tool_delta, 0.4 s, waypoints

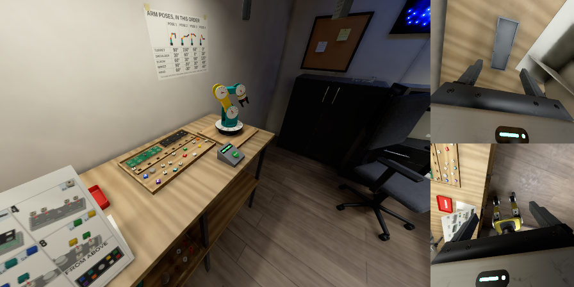R 103 -40 260, 0 100 0, 98 0 -18, 110. L -686 319 63, 0 100 0, 91 0 -42, 81. Base. Head 10 35. Camera 496, 0 57 82, 100 0 0

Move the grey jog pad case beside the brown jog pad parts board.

R500500500 L502501597500500500500 B500500500
